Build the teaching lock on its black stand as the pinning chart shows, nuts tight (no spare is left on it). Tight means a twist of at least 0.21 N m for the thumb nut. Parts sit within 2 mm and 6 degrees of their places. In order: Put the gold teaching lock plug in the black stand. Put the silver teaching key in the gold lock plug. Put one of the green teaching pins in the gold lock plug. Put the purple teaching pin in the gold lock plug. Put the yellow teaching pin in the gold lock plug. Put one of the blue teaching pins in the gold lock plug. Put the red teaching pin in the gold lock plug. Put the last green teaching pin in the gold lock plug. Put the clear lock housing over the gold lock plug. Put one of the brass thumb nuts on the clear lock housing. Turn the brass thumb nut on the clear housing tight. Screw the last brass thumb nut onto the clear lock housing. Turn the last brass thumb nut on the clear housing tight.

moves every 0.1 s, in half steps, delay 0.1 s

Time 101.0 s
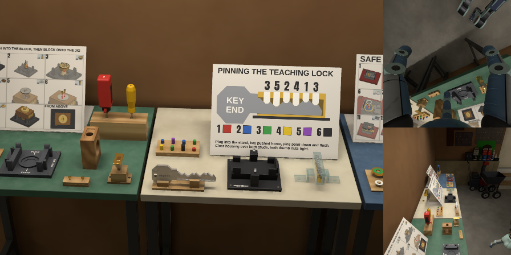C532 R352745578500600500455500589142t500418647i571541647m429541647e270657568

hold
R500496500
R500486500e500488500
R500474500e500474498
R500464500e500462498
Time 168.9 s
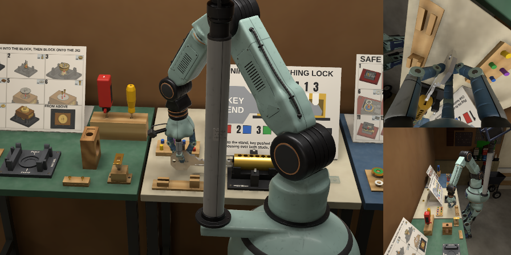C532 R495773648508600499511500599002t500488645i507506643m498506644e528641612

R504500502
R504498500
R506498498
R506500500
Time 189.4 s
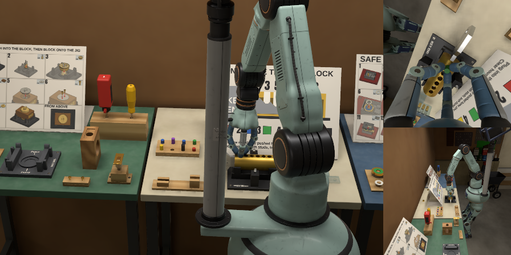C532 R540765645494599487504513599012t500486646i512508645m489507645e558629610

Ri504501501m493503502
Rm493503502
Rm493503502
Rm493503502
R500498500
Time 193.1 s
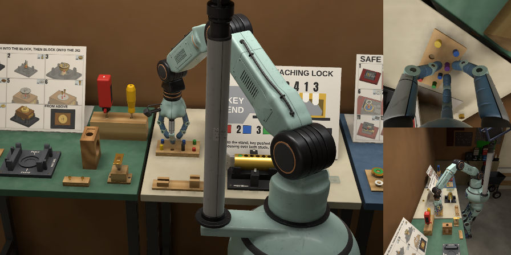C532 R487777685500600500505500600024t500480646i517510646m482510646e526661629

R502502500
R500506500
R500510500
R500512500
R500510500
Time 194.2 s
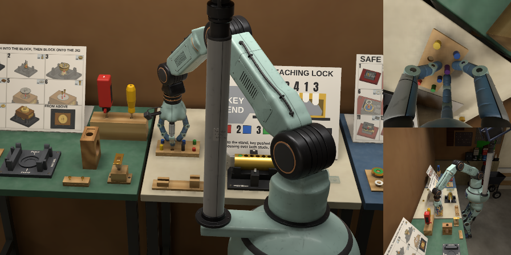C532 R487780685500600500505500600024t500480646i517510646m482510646e526663630

Rt500505500i496498500m504498500
Rt500503500i496498500m504498500
Ri496498500
Ri496498500
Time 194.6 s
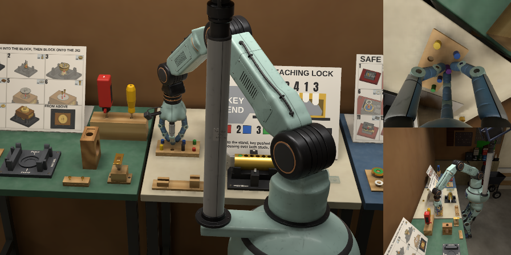C532 R487780685500600500505500600011t500488647i513508647m489506647e526663630

Rt500503498i495497497m505497497
Rt500507496i491495494m510494493
Rt500508496i490494494m511494493
Rt500508496i489494494m511494493
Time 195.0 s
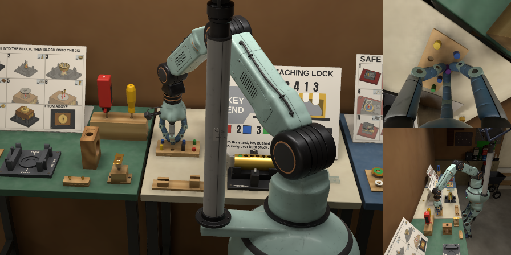C532 R487780685500600500505500600008t500489646i512506646m490505647e526663630

Rt500509495i488494493m512494493
hold
Rt500509495i488493493
hold
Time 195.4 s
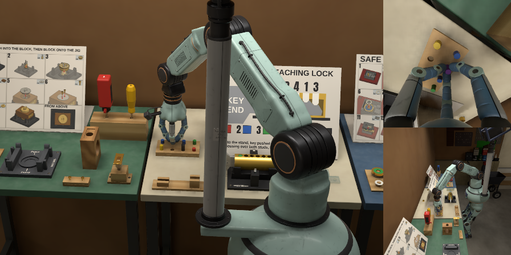C532 R487780685500600500505500600007t500490646i512506646m490505646e526663630

hold
R500496500
R500490500
R500484500
R500482500
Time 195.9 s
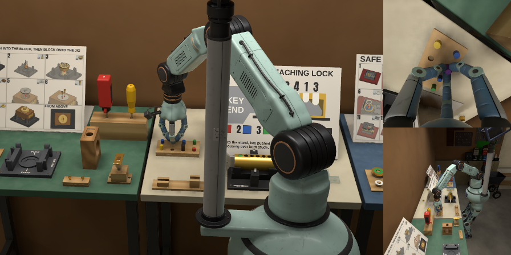C532 R487779685500600500505500600007t500490646i512506646m490505646e526662629

R500478502
R500474502
R502466498
R508456494
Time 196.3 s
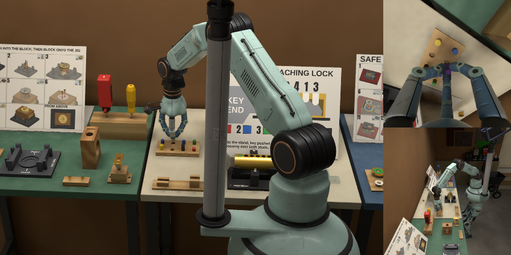C532 R487775685500600500505500600007t500490646i512506646m490505646e527660628

R523448483
R537448472
R548456463
R554468459
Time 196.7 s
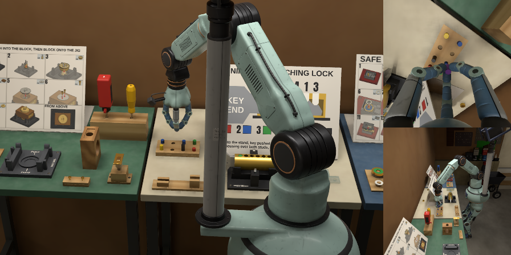C532 R492764682500600501505500600007t500490646i512506646m491505646e531650623

R558478457
R560484455
R562490455
R562494453
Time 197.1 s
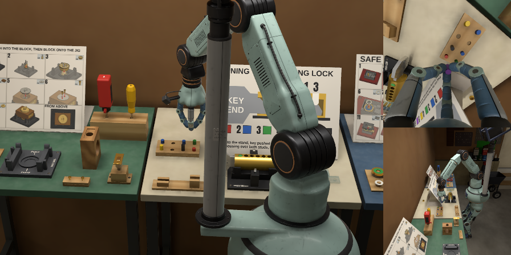C532 R504759672500600501505499600007t500490646i512506646m491505646e539639616

R560496453
R558496455
R560498455
R562500455
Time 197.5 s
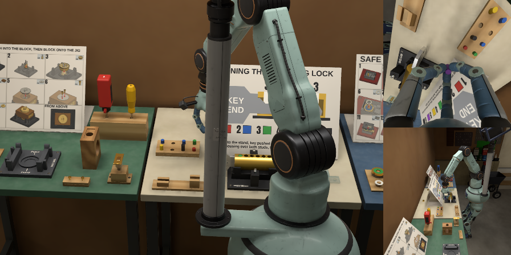C532 R517758662500600501505499600007t500490646i512506646m491505646e546631610

R562500455m513495493
R564498456
R564498460
R564500462
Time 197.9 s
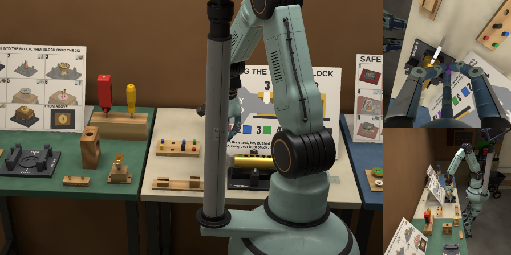C532 R530757652500600500505500600007t500490646i512506646m491505646e553626604

R556506469
R547512477
R527514488
R512516495
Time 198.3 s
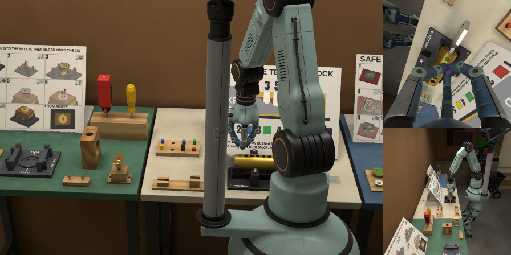C532 R543759645500600500505500600007t500490646i512506646m491505646e559623601

R504512500
R502506500
hold
R500502500
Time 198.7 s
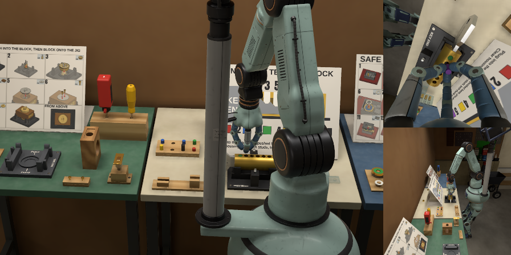C532 R544761645500600500505500600007t500490646i512506646m491505646e559624602

hold
hold
R502500498502500502500
R504502496506500504500
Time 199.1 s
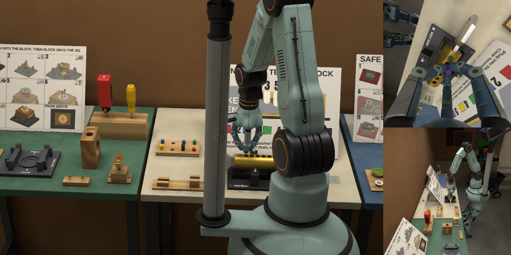C532 R544761645500600500505500600007t500490646i512506646m491505646e559624602

R504504498506500506500
R504506498t500508496i487493492
R502506500502500502500
R500506500
